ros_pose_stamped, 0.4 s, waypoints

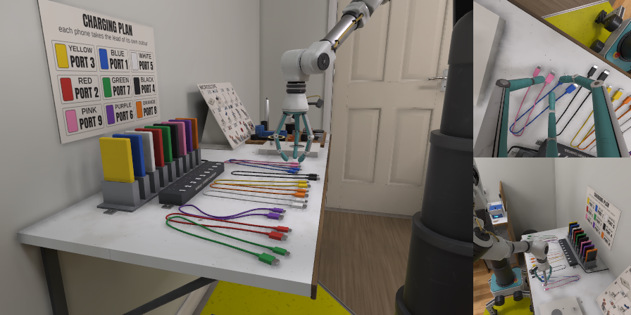R 334 -409 36, 0 0 -100, 2 100 0, 36, tips 0 -25 199, 21 13 200, -21 12 199. Base. Camera 214 562 286, 30 -92 -25, -95 -30 -2
pose: {position: {x: 0.3338, y: -0.4087, z: 0.0355}, orientation: {x: 0.010, y: 1.000, z: 0.001, w: 0.001}}
gripper: {position: 0.0362}
thumb: {thumb_x: 0.0000, thumb_y: -0.0248, thumb_z: 0.1994}
index: {index_x: 0.0209, index_y: 0.0126, index_z: 0.1995}
middle: {middle_x: -0.0211, middle_y: 0.0119, middle_z: 0.1992}
base: {forward: 0.0000, left: 0.0000, turn_left: 0.000}

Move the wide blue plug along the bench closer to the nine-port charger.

pose: {position: {x: 0.3328, y: -0.4117, z: 0.0103}, orientation: {x: 0.015, y: 1.000, z: 0.001, w: 0.001}}
gripper: {position: 0.0363}
thumb: {thumb_x: 0.0000, thumb_y: -0.0249, thumb_z: 0.1994}
index: {index_x: 0.0218, index_y: 0.0115, index_z: 0.1995}
middle: {middle_x: -0.0211, middle_y: 0.0118, middle_z: 0.1993}
base: {forward: 0.0000, left: 0.0002, turn_left: 0.000}
